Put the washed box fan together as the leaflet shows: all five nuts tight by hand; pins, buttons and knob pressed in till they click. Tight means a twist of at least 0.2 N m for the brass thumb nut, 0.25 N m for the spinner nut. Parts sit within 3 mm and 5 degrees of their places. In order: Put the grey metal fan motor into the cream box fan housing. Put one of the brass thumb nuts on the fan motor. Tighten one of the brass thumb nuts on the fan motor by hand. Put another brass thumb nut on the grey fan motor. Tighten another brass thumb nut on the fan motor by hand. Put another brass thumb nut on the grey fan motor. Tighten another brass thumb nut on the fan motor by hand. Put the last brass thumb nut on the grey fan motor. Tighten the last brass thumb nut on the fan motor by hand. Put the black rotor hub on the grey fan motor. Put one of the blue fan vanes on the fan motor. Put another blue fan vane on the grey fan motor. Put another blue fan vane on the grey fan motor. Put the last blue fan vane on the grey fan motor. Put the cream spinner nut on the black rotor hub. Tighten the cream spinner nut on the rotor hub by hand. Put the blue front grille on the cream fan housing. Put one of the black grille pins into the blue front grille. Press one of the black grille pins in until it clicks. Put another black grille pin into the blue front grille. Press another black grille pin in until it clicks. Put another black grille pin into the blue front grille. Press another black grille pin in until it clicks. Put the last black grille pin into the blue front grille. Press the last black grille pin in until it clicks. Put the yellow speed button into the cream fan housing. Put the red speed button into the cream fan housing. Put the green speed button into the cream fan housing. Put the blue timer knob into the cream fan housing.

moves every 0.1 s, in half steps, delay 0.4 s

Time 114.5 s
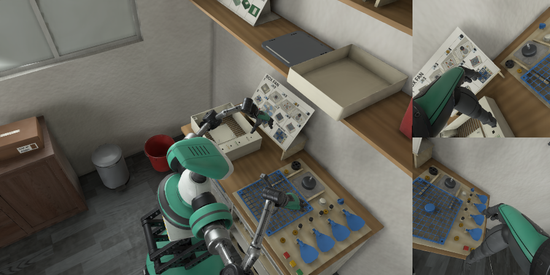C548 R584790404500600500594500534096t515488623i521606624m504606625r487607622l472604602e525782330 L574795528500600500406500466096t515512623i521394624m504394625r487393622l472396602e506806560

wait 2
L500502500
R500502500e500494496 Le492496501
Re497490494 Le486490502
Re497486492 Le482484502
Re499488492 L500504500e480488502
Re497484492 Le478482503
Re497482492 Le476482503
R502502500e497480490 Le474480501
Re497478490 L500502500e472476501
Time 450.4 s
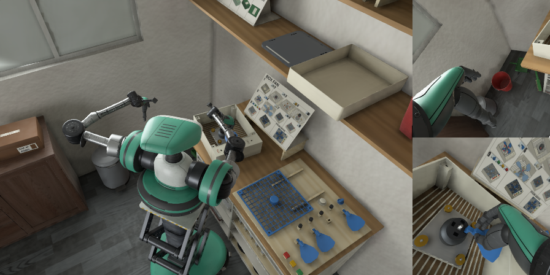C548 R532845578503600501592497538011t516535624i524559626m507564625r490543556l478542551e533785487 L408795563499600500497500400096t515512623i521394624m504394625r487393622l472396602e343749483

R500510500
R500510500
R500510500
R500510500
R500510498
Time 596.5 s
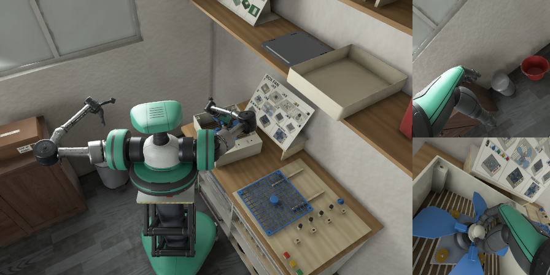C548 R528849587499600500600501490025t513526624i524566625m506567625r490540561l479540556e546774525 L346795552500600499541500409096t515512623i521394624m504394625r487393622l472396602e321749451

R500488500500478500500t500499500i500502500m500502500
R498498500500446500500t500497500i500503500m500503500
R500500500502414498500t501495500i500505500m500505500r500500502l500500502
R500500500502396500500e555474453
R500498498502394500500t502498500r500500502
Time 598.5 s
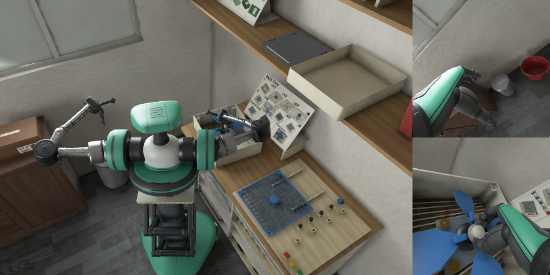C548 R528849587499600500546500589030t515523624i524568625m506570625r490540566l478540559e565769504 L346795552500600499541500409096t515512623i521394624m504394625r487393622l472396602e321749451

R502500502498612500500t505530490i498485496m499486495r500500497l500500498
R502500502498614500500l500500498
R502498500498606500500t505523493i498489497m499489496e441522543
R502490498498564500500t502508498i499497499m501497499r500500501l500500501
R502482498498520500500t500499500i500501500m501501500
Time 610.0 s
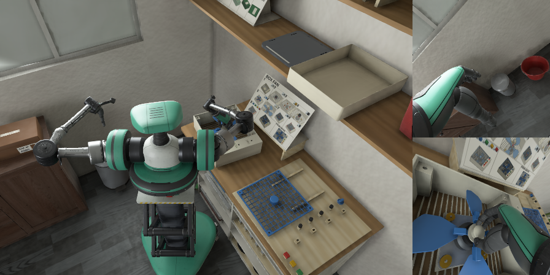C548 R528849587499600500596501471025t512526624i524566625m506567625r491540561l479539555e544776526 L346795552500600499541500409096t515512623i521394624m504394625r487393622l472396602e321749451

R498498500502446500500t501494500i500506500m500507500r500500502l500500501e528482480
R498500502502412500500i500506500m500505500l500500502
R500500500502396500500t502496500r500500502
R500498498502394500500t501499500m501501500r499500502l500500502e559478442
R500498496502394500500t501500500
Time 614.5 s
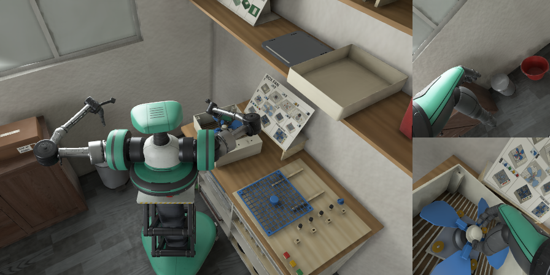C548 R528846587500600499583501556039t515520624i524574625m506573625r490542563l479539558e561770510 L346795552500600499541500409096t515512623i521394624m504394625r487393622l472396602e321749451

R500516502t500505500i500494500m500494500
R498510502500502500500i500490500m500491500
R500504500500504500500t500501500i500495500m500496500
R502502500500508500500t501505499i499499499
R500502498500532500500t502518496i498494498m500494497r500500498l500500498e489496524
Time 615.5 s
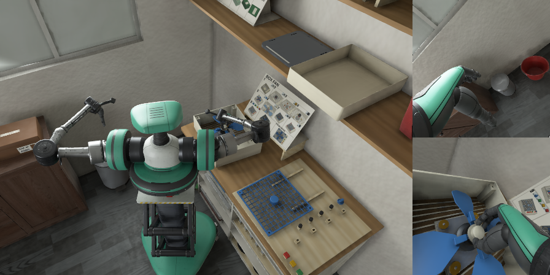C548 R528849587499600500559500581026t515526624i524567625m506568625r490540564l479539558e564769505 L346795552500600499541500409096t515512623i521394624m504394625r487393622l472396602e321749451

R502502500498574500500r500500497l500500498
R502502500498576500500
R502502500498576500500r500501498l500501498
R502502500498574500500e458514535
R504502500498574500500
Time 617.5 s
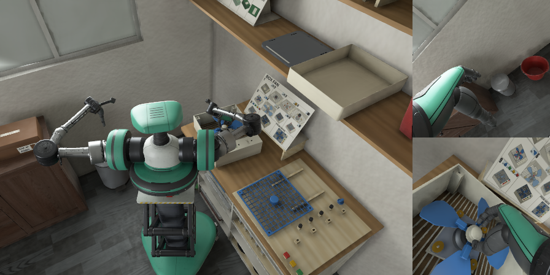C548 R528846587500600499577501564039t515519624i524573625m506573625r490540565l479539558e561770510 L346795552500600499541500409096t515512623i521394624m504394625r487393622l472396602e321749451

hold
hold
R500510502t500502500i500498500m500498500
R500518502500502502500t500505499i499498500r500500499
R500516500t500502500i500499500r501500500
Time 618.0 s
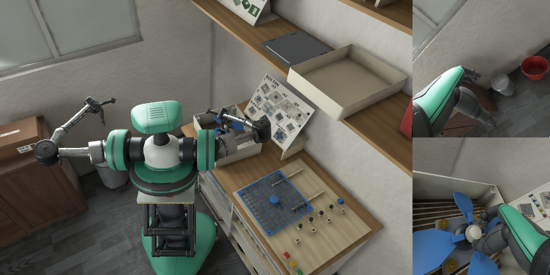C548 R528846587500600500538500592039t515519624i524573625m506573625r490540566l478539560e567768500 L346795552500600499541500409096t515512623i521394624m504394625r487393622l472396602e321749451

R500508500500502500500t500506500i500494500m500494500r500500501
Rt500507500i500493500m500493500r500500501
R500500500500508500500t501511498i499495499m500496499r500500498l501500499
R502500500500532500500t502521493i499493497m499492496r500500497l501500497
R502500502500558500500t503529489i498489496m499488494r500500497
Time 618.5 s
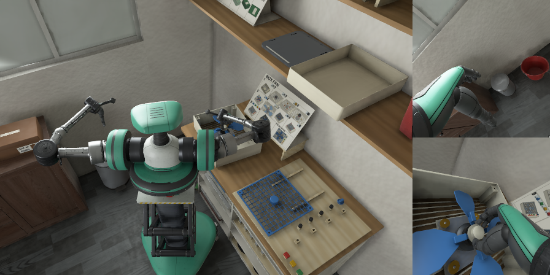C548 R528849587499600500540501592032t515523624i524570625m506570625r491540566l478539560e566769501 L346795552500600499541500409096t515512623i521394624m504394625r487393622l472396602e321749451

R500500502500572500500t503527490r500500497l501500497
R500500504498576500500t503529490i498487497m500486495r500500497e464504555
R502500502498576500500t504528490r500500497l500500498
R502500502498574500500r500500497l500500498
R502500502498574500500r500500497l500501498
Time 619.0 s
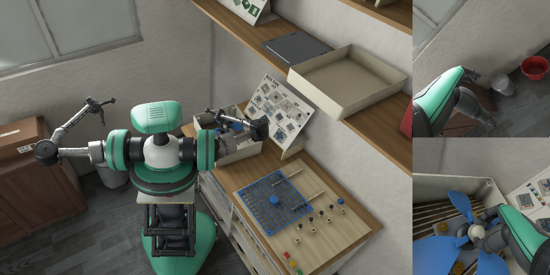C548 R528850587499600500564501577026t514527623i524567624m506568624r490540563l479539557e562771508 L346795552500600499541500409096t515512623i521394624m504394625r487393622l472396602e321749451

R502500500498576498500
R502502500498576498500t505529489r499501498l500501498e455512542
R502502500498574500500
R502502500498574500500
R502500500498568500500t503522493i499490497m499489496r500501499l500501499
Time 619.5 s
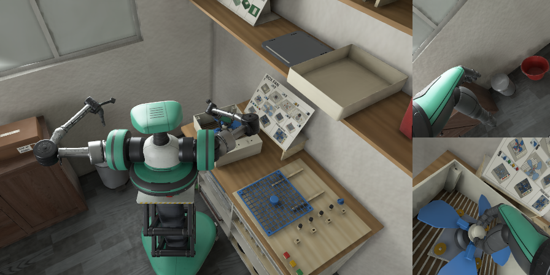C548 R528849587499600500599501511026t514526624i524567625m506568624r491540559l479540553e551774520 L346795552500600499541500409096t515512623i521394624m504394625r487393622l472396602e321749451

R502490500498542500500t501508498i500497499m500496499r501500500l500501500
R502480500500510500500t500499500i500501500m500501500r500500501l500500501
R502480500500492500500t500499500
R500488498500478500500t500498500i500502500m500502500
R498498498502444500500t500493500i500506500m500506500r500500502l501499502e530482480
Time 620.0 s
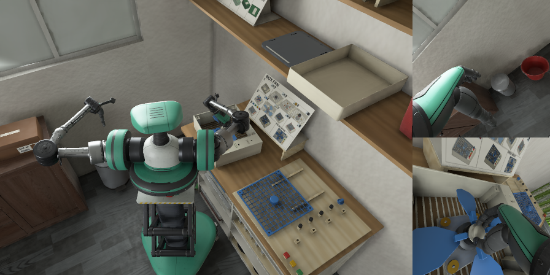C548 R528849588500600499588500453027t514526624i524567625m506568625r490541557l478541551e542778527 L346795552500600499541500409096t515512623i521394624m504394625r487393622l472396602e321749451

R500500502502412500500t501494500m500504500l501498503
R500500500502396500500r500501504l501498503
R500500498502394500500m500501501r500500504l500498503e559478442
R498498498502394500500t500500501l500500502
R498498498500394500500r500500502l500500502
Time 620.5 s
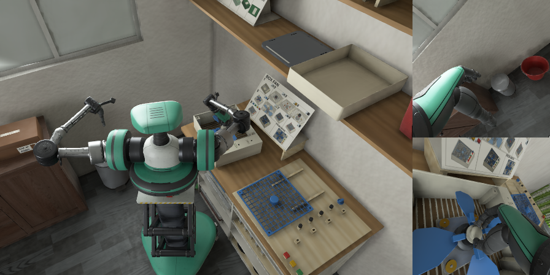C548 R528846588500600500600500490037t514520624i524572625m506573625r490541560l479540554e548774523 L346795552500600499541500409096t515512623i521394624m504394625r487393622l472396602e321749451

R500500498500394500500r500500502
R500500500502400500500t500502500i500499501m500498500r500499503l500501502e543490426
R500508500502438502500t500505499i500499500m500497499r500499501
R500514500502478502500t500503500i500499500m500498500r500500501
R502516500t500507500i500494500m500493500
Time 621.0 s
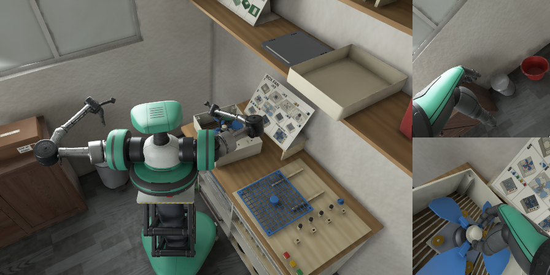C548 R528847587500600499570501571039t515519625i524573625m506574625r490541564l479538558e564770506 L346795552500600499541499409096t515512623i521394624m504394625r487393622l472396602e321749451

R500508502t500503500i500492500m500493500
R500504500500504500500t501509498i499496499m500496499r500500499l501500499
R502502500500508500500t502521494i499494498m500494497r500500497l501500497
R502502500500532502500t503531489i498490496m499488494
R502502502500560502500t503529490i499489497r500500497l501500497e477500543
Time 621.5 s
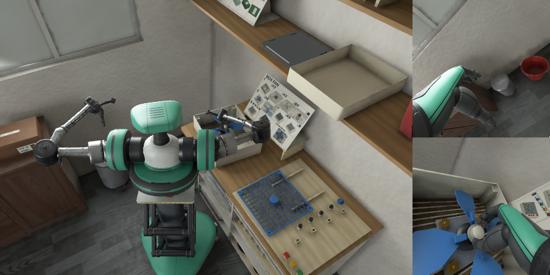C548 R528849587500600500539500592029t515524625i524567625m506568626r490540566l478539559e566769501 L346795552500600499541499409096t515512623i521394624m504394625r487393622l472396602e321749451

R500502502500572500500t503530489i498486496m499486494r500500497
R502500502498574498500m500486495r500500497l500500498
R502502502498576500500r500500497l500500498
R502502502498576500500i498487496r500500497l500500498
R502502500498576500500
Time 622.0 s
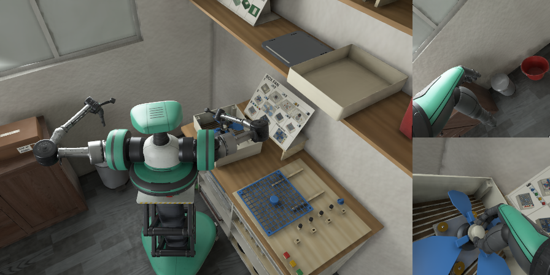C548 R528849587499600500569500572025t515527624i524567625m505568624r490540562l479539556e562770508 L346795552500600499541500409096t515512623i521394624m504394625r487393622l472396602e321749451

R502502500498574500500r500501498l500501498e455512546
R502502500498574500500
R504502500498574500500
R504502498498574500500t506530489r499501499l500501499
R502502498498570500500t506523493i499491498m500489496
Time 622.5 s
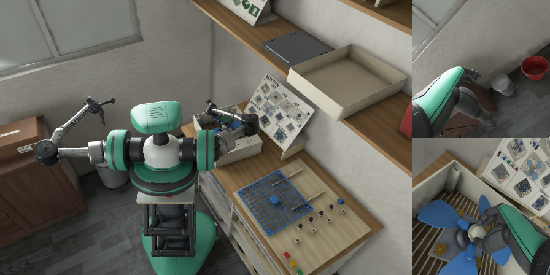C548 R528849588499600500599501511025t513527624i523566625m506568625r491540558l479540553e552774520 L346795552500600499541500409096t515512623i521394624m504394625r487393622l472396602e321749451

R502498498498544500500t503508499i499497500m500496499r501500500
R502494496t502499500i499501500m499500500r501499501l500499501
R502492496t502499500i499502500m499501500
R500490498500498500500t502499500i500502500m500502500
R500488500t501499500i500503500m500503500e502488500
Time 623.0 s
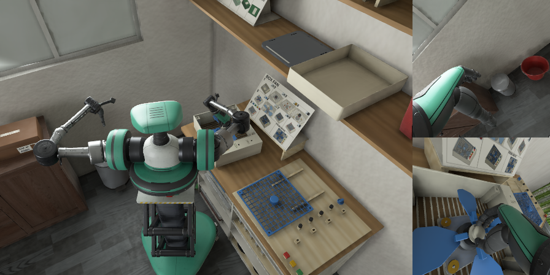C548 R528849588500600500589501455025t510527624i524565625m506569625r490541557l478541551e542778527 L346795552500600499541500409096t515512623i521394624m504394625r487393622l472396602e321749451

R500490500500496500500t501495500i500505500m500505500r500500501l501500501
R500494502500490500500t502495500m500503500r499500503l501499502
R500498502500478500500t502497500r499499504l500499505
R500498502502446500500t502500500i500501500m501500500
R500498500502414500500i500501500r500501504l500499503
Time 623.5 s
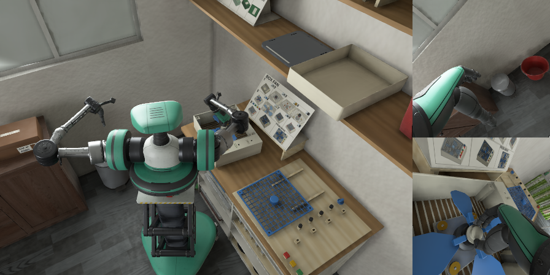C548 R529847587500600500588500453032t512523624i524569625m506571625r491540558l478540552e543776527 L346794552500600499541500409096t515512623i521394624m504394625r487393622l472396602e321749451

R498498498502398500500r500501504l500500502e557474453
R498498498502394500500
R498498498502394500500l501500502
R500498498502394500500
R500498500502394500500e551482425
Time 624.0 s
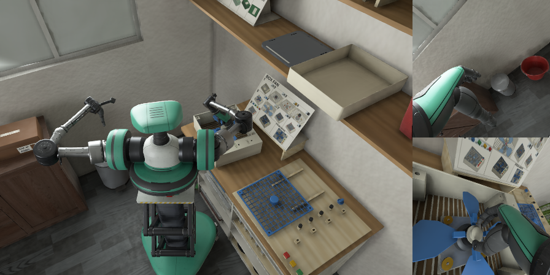C548 R528847588500600500600500500038t514520624i523573625m507574625r490540563l478539558e552773520 L346795552500600499541499409096t515512623i521394624m504394625r487393622l472396602e321749451

R500500498502400500500
R500498498502438500500
R502498500502478502500
hold
hold
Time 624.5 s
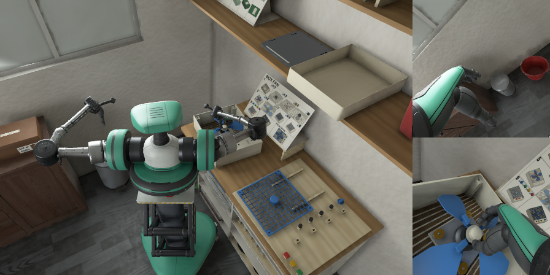C548 R528847587500600499555500584038t514520624i523573625m507574625r490541566l479539560e566769502 L346795552500600499541500409096t515512623i521394624m504394625r487393622l472396602e321749451

R502508502500502500500t501502500i500498500m500498500
R502516500t501505500i500499500l500501499
R500516500500502500500t500501500l500501500
R500508500t500505500i500494500m500494500
R500504500500502500500i500492500m500493500
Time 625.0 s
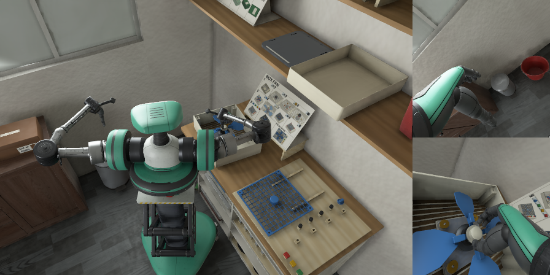C548 R528847587500600500539500592038t515520624i523573625m507573625r490541566l479539560e567769500 L346795552500600499541500409096t515512623i521394624m504394625r487393622l472396602e321749451

R500500500500508500500t501511498i500497500m500496499r500500499l500500499
R500500500498532500500t502522493i499495498m499493496r500500497l500500497
R500502500498558500500t503530489i498490496m499489494
R502500502500572500500t504527490m499488495r500500497l501500497
R502500504500576500500t507528490i498487497m499485495r500500497e464504555
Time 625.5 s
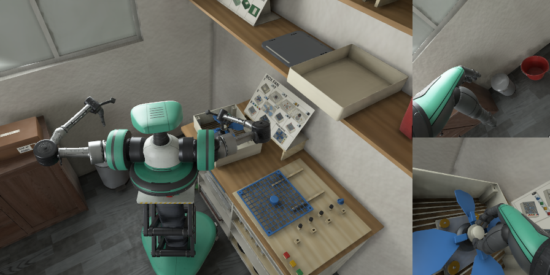C548 R528849587500600500542500591028t515524624i524567625m507568625r490541566l479540559e566770501 L346795552500600499541500409096t515512623i521394624m504394625r487393622l472396602e321749451

R504500502498578500500l501501498
R506500501498574500500t512528490i498489497m500484495r500500497l500500498
R506502497498556498500m500484494l500500498
R502500498500488500500t513529490r500501497l500500498
hold
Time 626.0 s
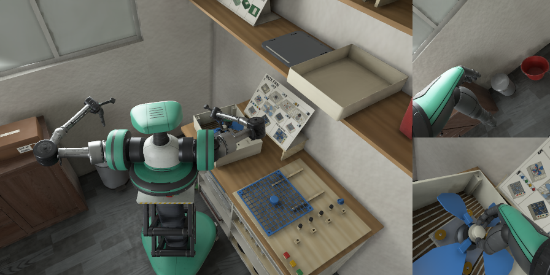C548 R527849588499600500586501551024t509527623i524565625m506569625r490540561l479540555e558771513 L346795552500600499541500409096t515512623i521394624m504394625r487393622l472396602e321749451

hold
Rt511529490r499501499l500501499
hold
R500500500500504500500
R502500500500512500500t511529489r500501499l500501499
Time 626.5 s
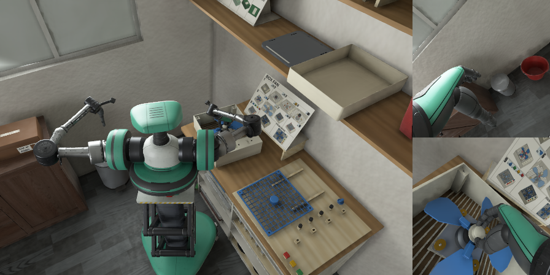C548 R528849588498600500590501544025t512527624i524566625m507569625r490541558l479540552e557772514 L346795552500600499541500409096t515512623i521394624m504394625r487393622l472396602e321749451

R502502500500516500500
R502502500500514500500
hold
R502502498
Rt499522492i498489496m499482493
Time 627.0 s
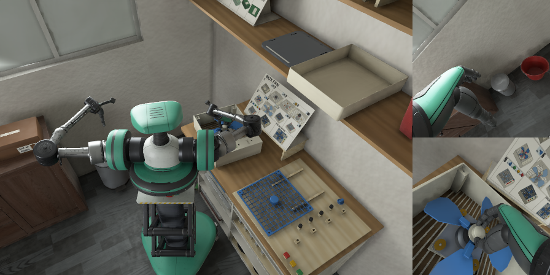C548 R528849588498600500592502540025t512527624i524566625m507569625r490542556l478542551e556773515 L346795552500600499541500409096t515512623i521394624m504394625r487393622l472396602e321749451

Rt495522492i499489497m499483494
hold
hold
hold
R501500494498498498500t496517493i498493498m500487495
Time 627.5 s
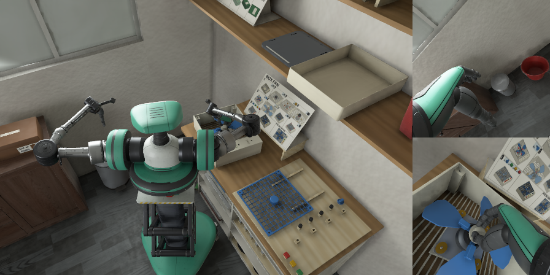C548 R528848588498600501593502536015t524536622i524562624m506569626r490543556l478542551e556773516 L346795552500600499541500409096t515512623i521394624m504394625r487393622l472396602e321749451

R501496494t499506498i499498499m500495498
R502494496498498498500t500499500i500501500m500501500
R502490496500498500500t500499500
R502492496500498500500t499498500i501502500m500502500
Rt499498500i500503500m500503500
Rt496490501i500508501m500506500r500500503l500499503
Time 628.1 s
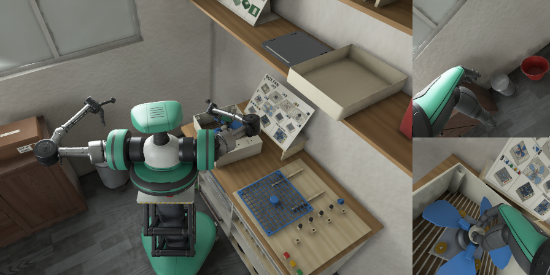C548 R528848588498600500593501537016t524535623i524563624m506569626r490543556l478542551e556773516 L346795552500600499541499409096t515512623i521394624m504394625r487393622l472396602e321749451

Rt494487502i500509501m500506500r500499504
Rt494489502i500508501m501503500r500497504l501498505
Rt496493501r500498505l500499503
Rt497497500r500499505l500500503
R500500500500476500500t498500500i500499500m500498500r500501503l500500502e512488486
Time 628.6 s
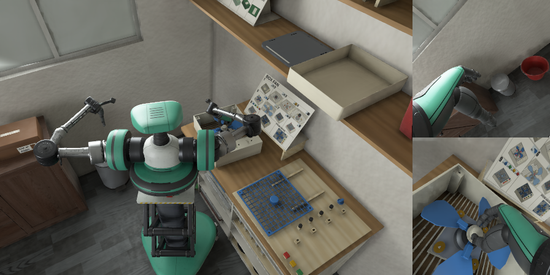C548 R528847588498600500593501538032t520525624i524571625m506575626r490542559l478541553e557772515 L346795552500600499541500409096t515512623i521394624m504394625r487393622l472396602e321749451

R500500500502434500500r500500502
R500498500502406500500r500500502l501500501
R500498496502396500500l501500501
R500498496504418500500
R500498498504458500500l500499501
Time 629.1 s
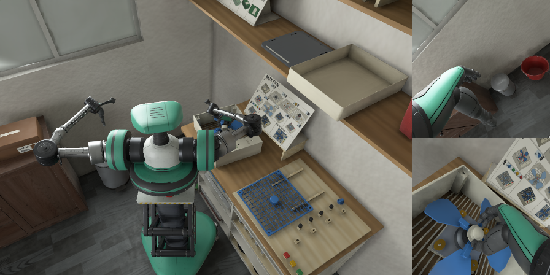C548 R528847588498600500576501564039t515520625i524574625m506574626r490540565l478540558e560771511 L346795552500600499541499409096t515512623i521394624m504394625r487393622l472396602e321749451

hold
hold
hold
R502508498500502500500t500503499i500499500m500498499
R503516496498502498500t500509499i499497500m500496499r500500498l501500499e497498506
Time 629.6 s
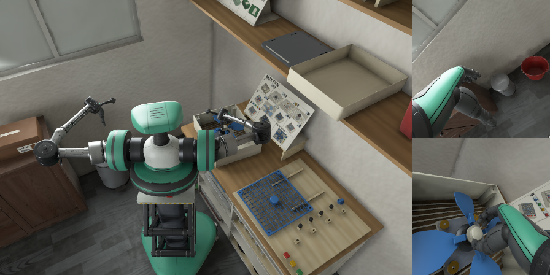C548 R528847587499600500538500592039t515520625i524574625m506574626r490540566l479539559e567770500 L346795552500600499541500409096t515512623i521394624m504394625r487393622l472396602e321749451

R504514498498502498500t500505500i500496500m500495500r500500499l501500500
R500506502t500508500i500491500m500491500r500500501
R500504500500502500500t500505499i500498500m500498500r500500501
R500502500500504500500t501517495i499495498m500495497r500501498l500500498
R502502500500514500500t503528490i498490496m499490495r500500497
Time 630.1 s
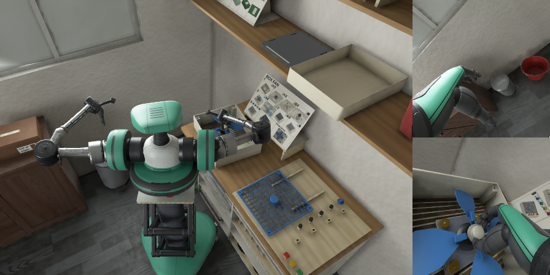C548 R528849587499600500539501592031t515524624i523571625m506570625r490540565l479539559e567770500 L346794552500600499541500409096t515512623i521394624m504394625r487393622l472396602e321749451

R502500502500524500500t503528490i498488496m499488495r500500497l501500497
R502500502500528500500t504529489i498486496m499486495r500500497
R502500502500528500500r500500497l501500498
R504500502500530500500r500500497l500500498
R504500502500530500500t508529490r500500497l500500498
